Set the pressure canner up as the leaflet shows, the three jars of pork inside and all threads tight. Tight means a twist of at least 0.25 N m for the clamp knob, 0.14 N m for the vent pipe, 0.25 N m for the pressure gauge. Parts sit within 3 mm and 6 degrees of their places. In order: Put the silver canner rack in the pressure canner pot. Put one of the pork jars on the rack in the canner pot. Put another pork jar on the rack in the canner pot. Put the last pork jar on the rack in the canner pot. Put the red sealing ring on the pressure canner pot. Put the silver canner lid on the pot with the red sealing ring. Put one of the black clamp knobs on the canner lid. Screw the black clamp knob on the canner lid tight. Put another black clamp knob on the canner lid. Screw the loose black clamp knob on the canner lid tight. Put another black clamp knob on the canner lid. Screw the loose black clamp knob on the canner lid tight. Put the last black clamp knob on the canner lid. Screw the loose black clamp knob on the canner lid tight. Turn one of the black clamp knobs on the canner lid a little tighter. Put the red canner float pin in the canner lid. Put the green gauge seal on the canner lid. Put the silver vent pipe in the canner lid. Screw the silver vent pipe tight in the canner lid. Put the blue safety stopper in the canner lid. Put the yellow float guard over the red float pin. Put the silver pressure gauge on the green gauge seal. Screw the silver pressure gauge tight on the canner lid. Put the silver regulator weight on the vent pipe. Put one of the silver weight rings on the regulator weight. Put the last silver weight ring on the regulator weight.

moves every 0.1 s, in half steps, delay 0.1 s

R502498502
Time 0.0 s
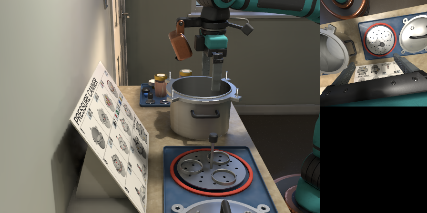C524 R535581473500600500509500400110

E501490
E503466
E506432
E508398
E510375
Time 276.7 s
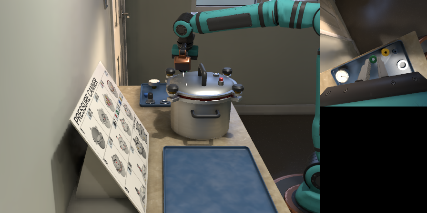C524 R530626633505596527598500482020

hold
hold
R502486477
R500472455
R498454421
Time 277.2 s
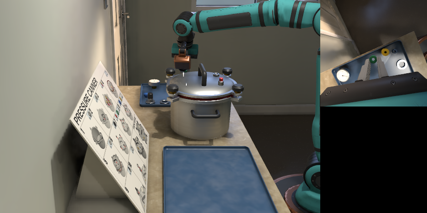C524 R530625632505596527598500482020

R495440397
R494430379
R490426370
R491424365
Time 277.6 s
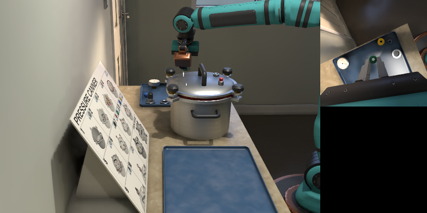C524 R529617618505596528598500482020

R493424365
R491424363
R489424364
R485424362
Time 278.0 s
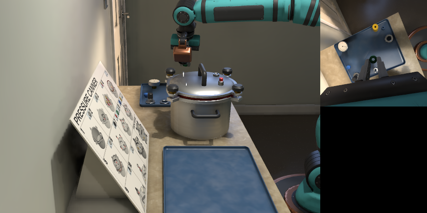C524 R527606598505596528598501482020

R485424362
R487422362
R487422364
R489424364
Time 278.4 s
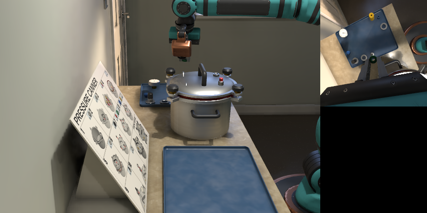C524 R525595578505596528598501482020

R489432364
R491448363
R492468369
R494502389
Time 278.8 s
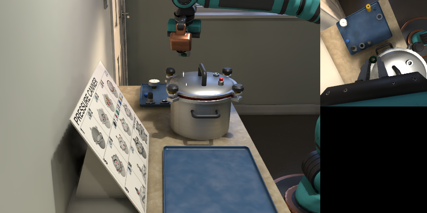C524 R523585558505596528598501482020

R494532414
R496552446
R499556472
R500540490
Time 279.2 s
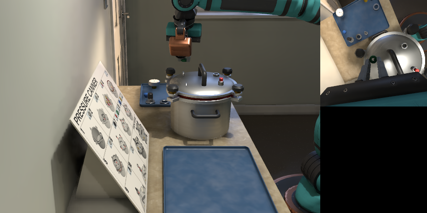C524 R522590545505596528598500482020

R502522498
hold
hold
hold
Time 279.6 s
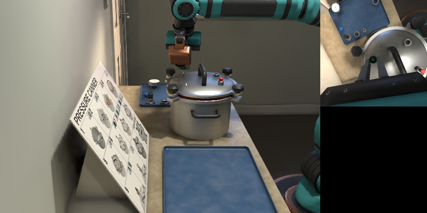C524 R522594544505596527598500482020

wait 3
R502498502
hold
hold
R502506500
R502514500
R502520500
R502520500
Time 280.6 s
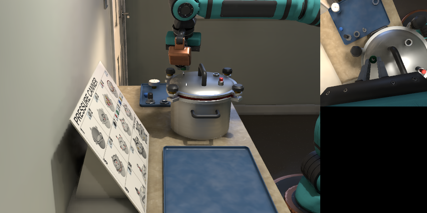C524 R522595544505596527598500482020

R504522499
R502522498
R502520498
R502516500
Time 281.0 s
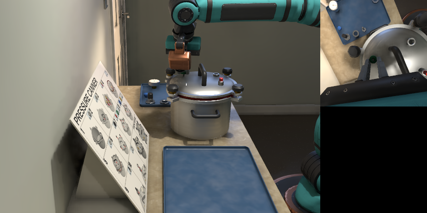C524 R522599544505596527598500482020

R502510500
hold
hold
R502500500500500500515
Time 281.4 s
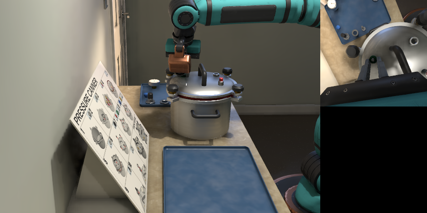C524 R522600544505596527598500482020

R502500500500500500512
hold
hold
hold
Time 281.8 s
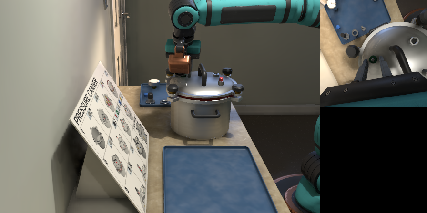C524 R522601544505596527598500482032

hold
R502476502
R502454502500502500500
R503432506500512500500
R504426511500522500492
R504434530500536500500
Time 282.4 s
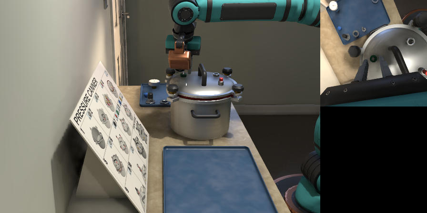C524 R522594544505596527598500479032

R502450547500546500500
R503470563500552500500
R502488569500554500500
R504500572498554501500
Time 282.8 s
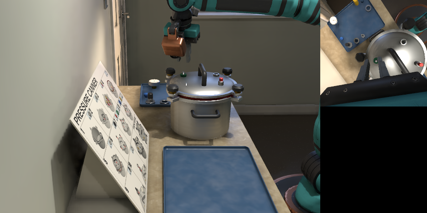C524 R522587551511596525591500458024

R503510572498554501500
R504516572497554502500
R503522571497554502500
R501528568497556505500
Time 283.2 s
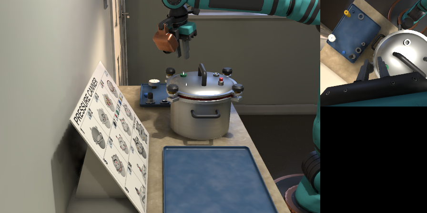C524 R522589561517597519575500434024

R501532568497556506500
R498536564497556506500
R499542563498554506500
R499548555498554506500
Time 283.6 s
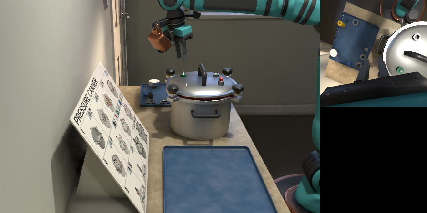C524 R522594571519597512553500415024

R500556551499554506500
R501562543499554506500
R500566537498554506500
R500568532498554506500
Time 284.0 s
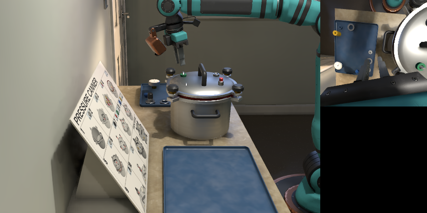C524 R521603579519598506528500404024

R502570525499554506500
R502570521501554504500
R503572514502556502500
R502574510502556500500
